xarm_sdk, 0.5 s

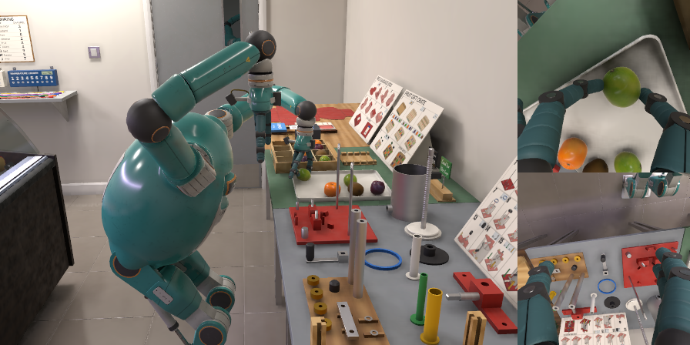R 288 -350 307, 0 0 -100, 0 100 0, 126, tips 0 -75 146, 12 74 147, -12 74 147. L 404 217 38, -6 -8 -99, 51 85 -10, 91, tips 0 53 145, 12 -7 142, -12 -103 128. Base. Camera 346 -1449 629, -6 94 -33, 100 5 -2
right.set_servo_cartesian([287.7, -350.4, 307.4, 180.0, 0.0, -180.0])
right.set_gripper_position(850)
right.move_thumb(0.0, -74.9, 145.6)
right.move_index(11.5, 73.6, 146.7)
right.move_middle(-11.5, 73.6, 146.7)
left.set_servo_cartesian([403.7, 217.2, 37.8, -174.0, -0.5, 148.8])
left.set_gripper_position(615)
left.move_thumb(0.0, 53.2, 145.1)
left.move_index(11.5, -7.1, 142.4)
left.move_middle(-11.5, -103.2, 127.9)
base.move(0.0, 0.0, 0.0)

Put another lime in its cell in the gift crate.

left.set_servo_cartesian([403.7, 217.3, 37.8, -174.1, -0.5, 148.8])
left.set_gripper_position(499)
left.move_thumb(0.0, 39.5, 145.1)
left.move_index(11.5, 3.9, 136.4)
left.move_middle(-11.5, -103.3, 127.9)
base.move(-0.1, 0.1, 0.0)
